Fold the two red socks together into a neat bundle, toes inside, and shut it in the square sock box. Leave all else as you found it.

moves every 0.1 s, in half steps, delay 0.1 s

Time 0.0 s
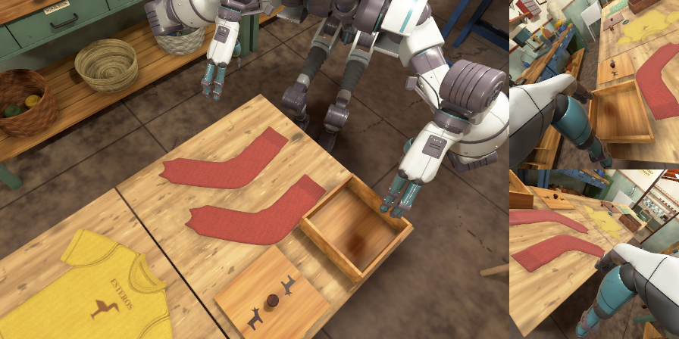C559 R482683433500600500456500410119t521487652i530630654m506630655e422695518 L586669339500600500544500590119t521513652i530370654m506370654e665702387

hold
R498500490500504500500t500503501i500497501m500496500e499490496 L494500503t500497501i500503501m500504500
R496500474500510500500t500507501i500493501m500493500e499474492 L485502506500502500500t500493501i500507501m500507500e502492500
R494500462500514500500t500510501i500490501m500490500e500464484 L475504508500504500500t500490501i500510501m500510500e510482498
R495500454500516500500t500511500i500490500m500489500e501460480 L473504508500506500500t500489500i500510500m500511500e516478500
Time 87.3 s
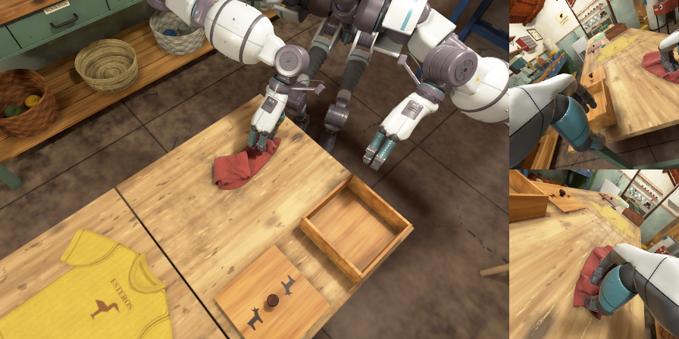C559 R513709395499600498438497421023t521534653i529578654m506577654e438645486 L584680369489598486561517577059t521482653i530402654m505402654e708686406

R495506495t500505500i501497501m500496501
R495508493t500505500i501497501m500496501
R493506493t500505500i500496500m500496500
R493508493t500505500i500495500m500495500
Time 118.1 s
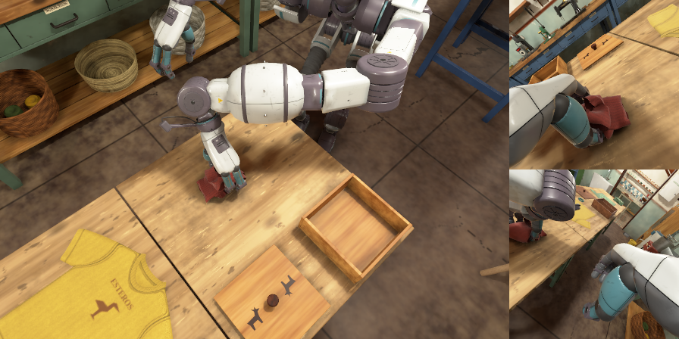C559 R448674437500600500437500422060t521518653i530598655m506598654e419660556 L482709363501600499436502577044t522473653i530409654m506408654e577646396

L502486500
L502482500
L500480500
L500478500
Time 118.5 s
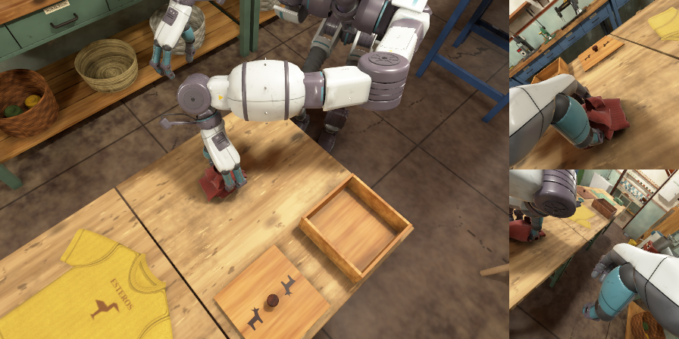C559 R448674437500600500437500422060t521518653i530598655m506598654e419660556 L483705363501600499436502577044t522473653i530409654m506408654e578645397

L500476500
L500474500
L502474500
L502476498
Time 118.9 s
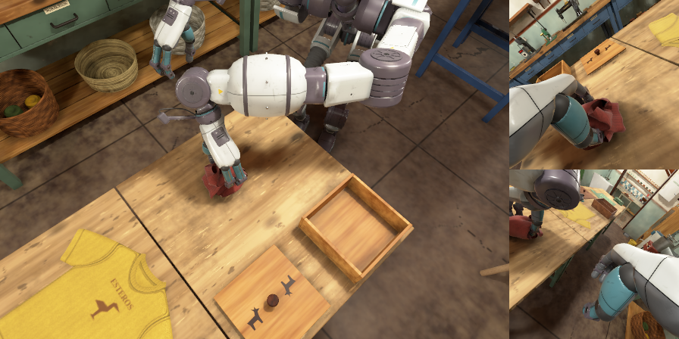C559 R448674437500600500437500422060t521518653i530598655m506598654e419660556 L483700363501600499436502577044t522473653i530409654m506409654e578642397

L504478497
L502486500
L502494500
hold
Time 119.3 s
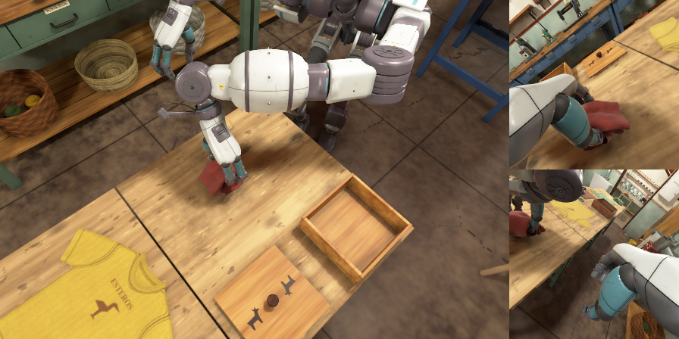C559 R448674437500600500437500422060t521518653i530598655m506598654e419660556 L483697362501600499436502577044t522473653i530409654m506409654e579641398

hold
hold
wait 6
L498506500e494496503
L498510502
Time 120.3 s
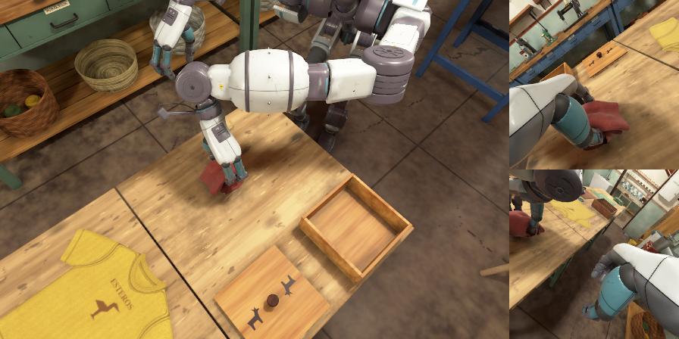C559 R448674437500600500437500422060t521518653i530598655m506598654e419660556 L483697362501600499436502577044t522473653i530409654m506409654e578641398

L498514502
L498518502
L498520502
L497522505
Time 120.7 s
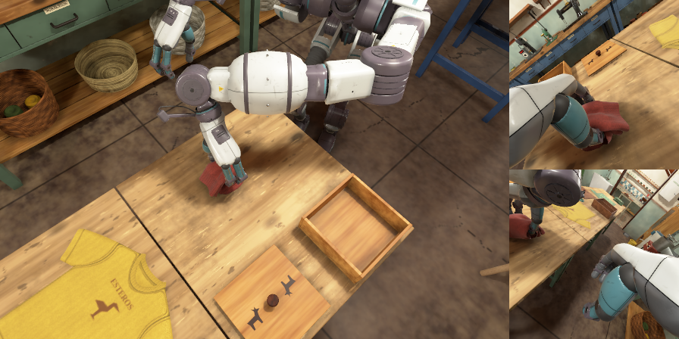C559 R448674437500600500437500422060t521518653i530598655m506598654e419660556 L483700363501600499436502577044t522473653i530409654m506409654e578642397

L497522505
L496520503
L496518503
L498518502
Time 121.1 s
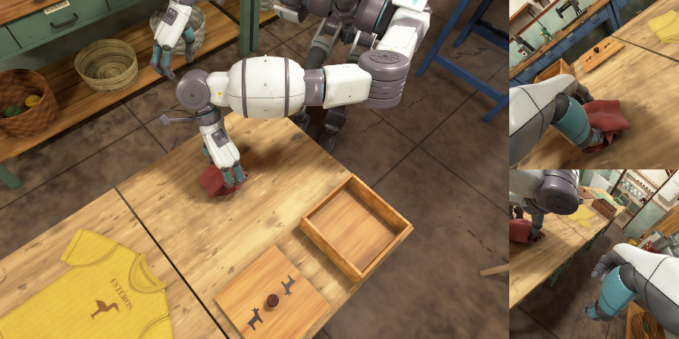C559 R448674437500600500437500422060t521518653i530598655m506598654e419660556 L482705363501600499436502577044t522473653i530409654m506409654e577645397

L498514502
L498512500
hold
hold
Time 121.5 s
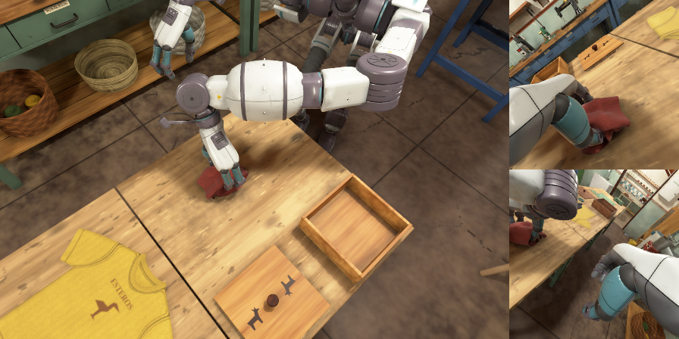C559 R448674437500600500437500422060t521518653i530598655m506598654e419660556 L482708364501600499436502577044t522473653i530409654m506409654e577646397

hold
hold
L500506500
L500510500
L500510500
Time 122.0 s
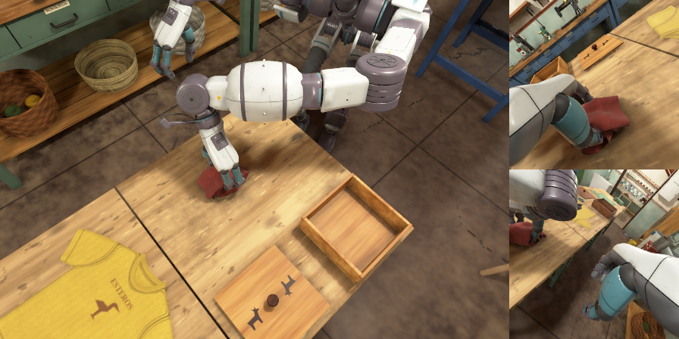C559 R448674437500600500437500422060t521518653i530598655m506598654e419660556 L482709364501600499436502577044t522473653i530409654m506409654e577647396

L500508500
hold
hold
hold
L500506500
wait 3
Lt500497499i500503500m500501500
Lt500491498i500506499m500503499
Lt501485497i500510498m500505499
